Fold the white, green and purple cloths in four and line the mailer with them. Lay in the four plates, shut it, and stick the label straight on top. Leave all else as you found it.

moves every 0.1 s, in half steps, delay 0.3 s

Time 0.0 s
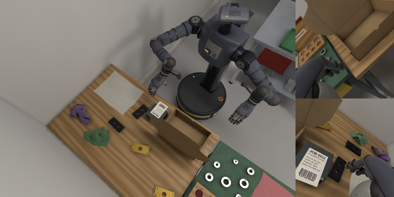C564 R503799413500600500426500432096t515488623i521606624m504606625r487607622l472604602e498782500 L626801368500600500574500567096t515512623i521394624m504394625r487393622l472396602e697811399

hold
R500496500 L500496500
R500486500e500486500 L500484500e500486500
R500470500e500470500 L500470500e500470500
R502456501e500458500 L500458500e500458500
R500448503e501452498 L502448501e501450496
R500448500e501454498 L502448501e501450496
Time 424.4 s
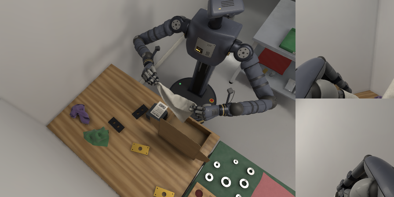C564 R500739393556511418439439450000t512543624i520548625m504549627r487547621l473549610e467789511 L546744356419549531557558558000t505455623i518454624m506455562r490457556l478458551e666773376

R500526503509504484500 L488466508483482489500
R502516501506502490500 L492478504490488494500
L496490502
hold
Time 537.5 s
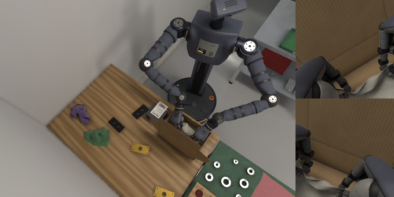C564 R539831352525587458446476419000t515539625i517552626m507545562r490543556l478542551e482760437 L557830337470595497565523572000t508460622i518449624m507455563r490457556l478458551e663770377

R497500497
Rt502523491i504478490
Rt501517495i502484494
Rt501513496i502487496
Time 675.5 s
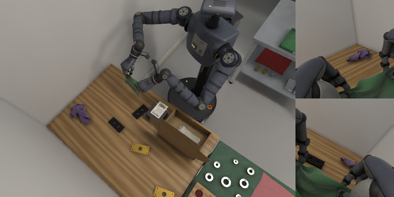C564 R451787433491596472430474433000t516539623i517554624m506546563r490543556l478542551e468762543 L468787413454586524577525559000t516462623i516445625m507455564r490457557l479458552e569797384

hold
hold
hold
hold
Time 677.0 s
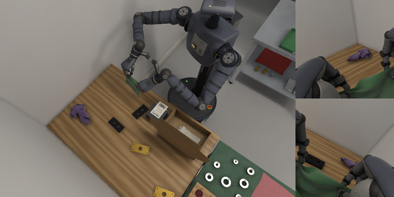C564 R453786433492596472429474434000t516539623i517554624m506546563r490543556l478542551e468762542 L470786412455586523578525558000t516462623i516445625m507455564r490457557l479458552e571796382

R521494497500502494500 L519492490500504494500
R520492498498504496500 L519494490498504496500
R518492497498504496500 L517494489498502496500
R513496498 L515496492498502496500
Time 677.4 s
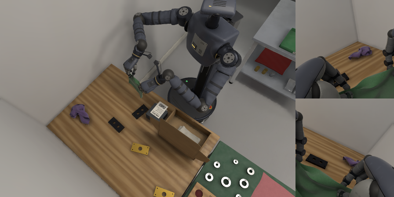C564 R457785432495596471427477436000t516539623i517554624m506546563r490543556l478542551e468762540 L474785409459588524580522556000t516462623i516445625m507455564r490457557l479458552e573795379

R507498498 L511496493
R503500500501500498500 Lt499493498i501507498
Lt499491498i501509497r500500499
Lt500490497i502510496m500500499
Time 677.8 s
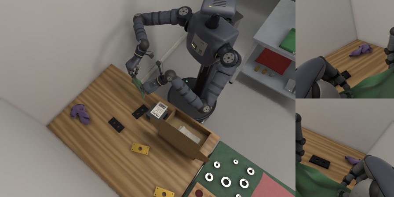C564 R461784431497595470425478438000t516539623i517554624m506546563r490543556l478542551e467762539 L478784408462589523582521554000t517462623i516445625m507455564r490457557l479458552e574794378

Lt499488496i502512495l500500499
Lt500486495i503514495
Lt500485494i503515494
hold
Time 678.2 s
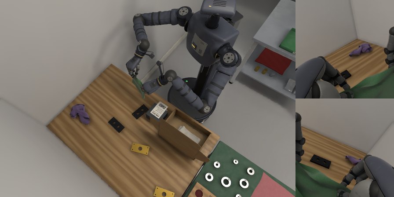C564 R461784431497596471425479437000t516539623i517554624m506546563r490543556l478542551e467762539 L478784407462589523582521554000t517461624i516446625m507455563r490457556l479458552e574794377

Lt499487495i501513494
Lt498492498i499508497
Lt498494498i499507497
Lt498492497i500509497
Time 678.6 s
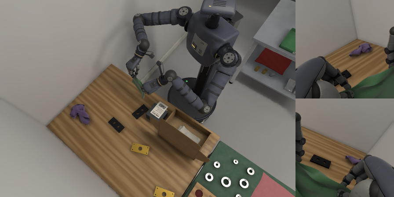C564 R461784431497596471425479437000t516539623i517554624m506546563r490543556l478542551e467762539 L478784407462589523582521554000t518461624i519446625m507455563r490457556l478458551e574794377

Lt499490496i501511496
Lt499488496i502512496
R499498502 Lt500487495i503514494
Lt500485495i503515494
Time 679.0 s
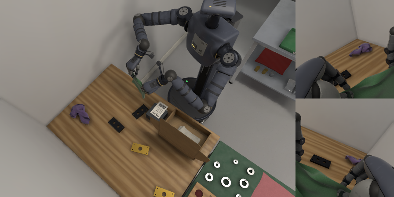C564 R461784431497596471425479437000t516539623i517554624m506546563r490543556l478542551e467762539 L478784407462589523582521554000t517461624i516446625m507455563r490457556l478458551e574794377

Lt500484494i503516493
hold
Lt499486495i500514494
Lt497491497i497508497
Lt498493498i498507498
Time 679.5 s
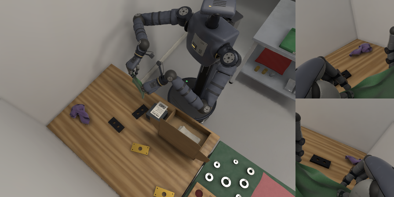C564 R461784431497596471425479438000t516539623i517554624m506546563r490543556l478542551e467762539 L478784407462589523582521554000t518461624i520446625m507455563r490457556l478458551e574794377

Lt499491497i501509497
Lt500489496i502511495
Lt500487496i502513495
Lt500485494i502515494
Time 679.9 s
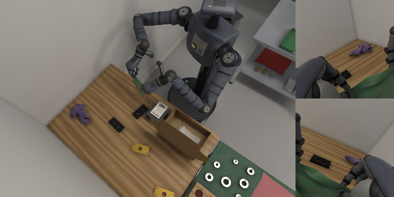C564 R461784431497596471425479437000t516539623i517554624m506546563r490543556l478542551e467762539 L478784407462589523582521554000t517461624i516446626m507455563r490457556l478458551e574794377

Lt500485494
Lt500483494i503517493
hold
hold
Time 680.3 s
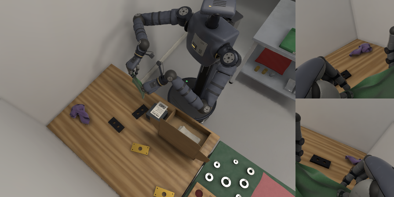C564 R461784431497596471425479437000t516539623i517554624m506546563r490543556l478542551e467762539 L478784407462589523582521554000t516461624i516446625m507455563r490457556l478458551e574794377

hold
Li503518493
hold
Lt501483493
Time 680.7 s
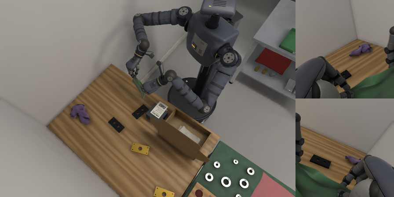C564 R461784431497596471425479437000t516539623i517554624m506546563r490543556l478542551e467762539 L478784407462589523582521554000t516460624i516446626m507455563r490457556l478458551e574794377

Lt501482493
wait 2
Li503518492 B500500506
B500500519
R501500498 L503500497 B500500535
Lt499486495i497513495 B500500548
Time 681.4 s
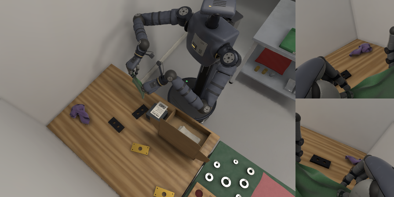C564 R461784431497596471425479437000t516539623i517554624m506546563r490543556l478542551e467762538 L478784407462589523581521554000t517461625i518446626m507455563r490457556l478458551e575794377

R504500495 Lt499485494i496514494 B500500559
R503500497 L503498497t499486495i497513494 B500500567
Lt501485495i500515494 B500500572
Lt502484494i502517493 B500500572
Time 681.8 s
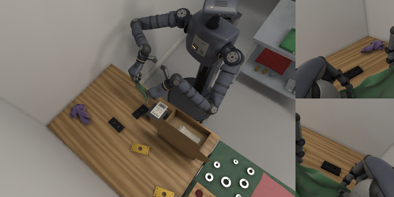C564 R470784413501596471434479428000t516539623i517554624m506546563r490543556l478542551e462762521 L491784392459589518573521565000t516461624i519446626m507455563r490457556l478458551e590794376

L503500500t502482493i502518492 B500500570
L503500500t501484494i499517493 B500500563
Lt500487495i493512495 B500500554
Lt502486495i496515494 B500500541
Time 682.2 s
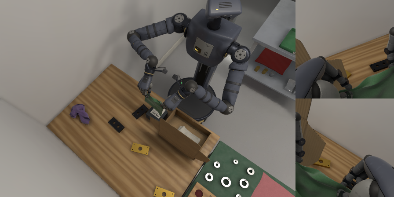C564 R490784389508596472451479415000t516539623i517554624m506546563r490543556l478542551e459762492 L514784372456589509558521579000t516460624i525448626m507455563r490457556l478458551e615794378

L499500502t504484494i502518492 B500500527
R493498505 Lt504483494i503519492 B500500512
L496500502
R495500503 Lt502484494i498517493
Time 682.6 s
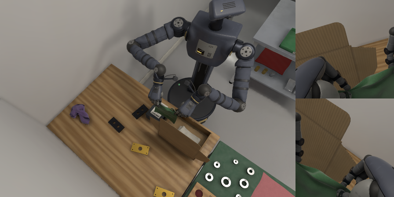C564 R504784376511596473463479410000t516539623i517554624m506546563r490543556l478542551e460762474 L531784363455589503547521586000t514460624i519446626m507455563r490457556l478458551e630794381

R496500502 Lt504482493i502519492
hold
hold
R500500500 L500500500
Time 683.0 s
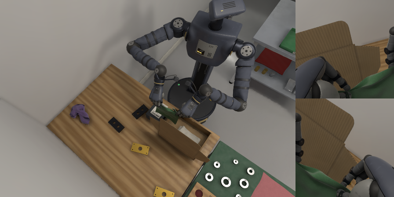C564 R504784376511596473463479409000t517539623i517554624m506546563r490543556l478542551e460762474 L531784363455589503547521586000t512460624i516446626m507455563r490457556l478458551e630794382

hold
hold
Lt504485495i503517494
Lt505483494i504518493
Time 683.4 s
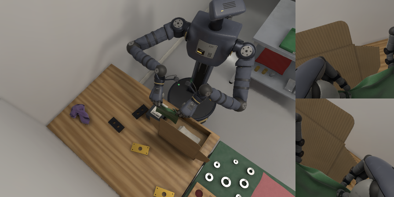C564 R504784376511596473463479410000t516539623i517554624m506546563r490543556l478542551e460762474 L530784363455589503547521586000t512460624i516446626m507455563r490457556l478458551e629794382

Lt505482493i504519492
R506500502502500501500 L507498501500502500500t502485495i498515494
R514500502502500504500 L513498500500504500500t502492498i494508497
R527498502504502508500 L527500499502506501500t506490497i502511496
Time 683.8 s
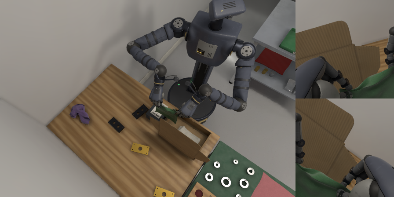C564 R504784376511596473463479410000t516539623i517554624m506546563r490543556l478542551e460762474 L530784363455589503547521586000t513459624i524448626m507455563r490457556l478458551e629794382

R542498506505504512500 L540500502503510503500t506487496i502514495
R552498507506504515500 L547502500500512503500t506485495i503516494
R553498505506502515500 L547502500500512503500t506484494i503517493
R550500506507502514500 L546502502503510503500t506482493i503519492
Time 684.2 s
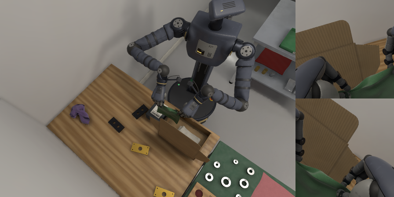C564 R510784377506597476463479410000t517539623i517554624m506546563r490543556l478542551e462762468 L535784363455589506551521584000t510460624i516447626m507455563r490457556l478458551e635795382

R548502509505504512500 L544502503503510503500t506483494i503518493
R546502510505504512500 L543502505502510501500t505485495i502516494
R546502507505504512500 L540502505502510501500t505486496i501514495
R543502508504504511500e532488456 L539502504502510501500t506485495i503515494
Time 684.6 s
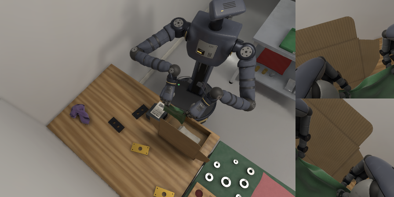C564 R520784378495598480463479410000t516539623i517554624m506546563r490543556l478542551e468760457 L545784363453588510557521580000t511460624i518447626m507455563r490457556l478458551e647795383

R543502508504504508500e531490460 L537504505502510501500
R542504509505504507500e532492462 L536502507502508501500t505490497i501510496
R541506511503504505500 L536502507500508500500
R539506512502504504500 L535504508500508500500m500500501
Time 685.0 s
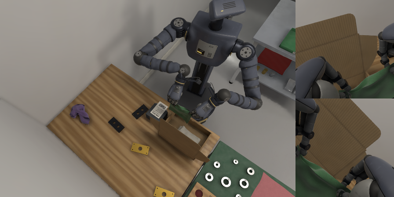C564 R529785380487598483462479410000t516539623i517554624m506546563r490543556l478542551e475759448 L554785364453587514562521576000t511459624i518447626m507455563r490457556l478458551e657795385

R538504514500504503500e529488472 L535506508500506500500l500500501
R540508515e523478475 L536510510500506500500
R541512516500504500500e528472474 L537514513500506500500
R541518519500506500500e530478473 L538520514502506501500
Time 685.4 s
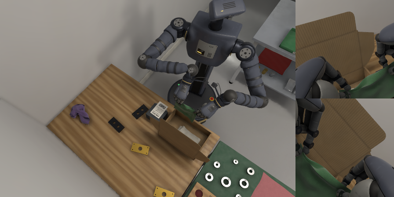C564 R538786382484597485459479411000t516539623i517554624m506546563r490543556l478542551e481757441 L561786366454587516566521572000t511459624i517446626m507455563r490457556l478458551e666794388

R541524519502506501500e533482473 L540526515500506500500
R539532519502506501500e531494476 L537530513501506498500
R533534517500506500500 L531532510501506498500
R525536513 L522534508500504500500
